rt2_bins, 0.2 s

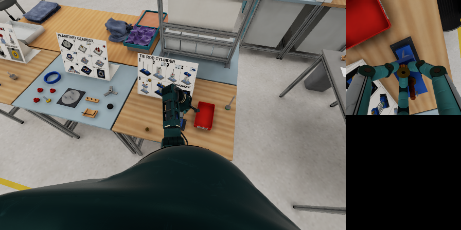R 546 57 958, 0 0 -100, -55 83 0, 20, tips 0 -18 151, 16 9 152, -16 9 151. Base. Camera 96 14 1720, 48 11 -87, 21 -98 0

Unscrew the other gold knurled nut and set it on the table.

0 128 128 128 128 128 128 221 128 121 131 138 134 133 118 133 133 128 128 128
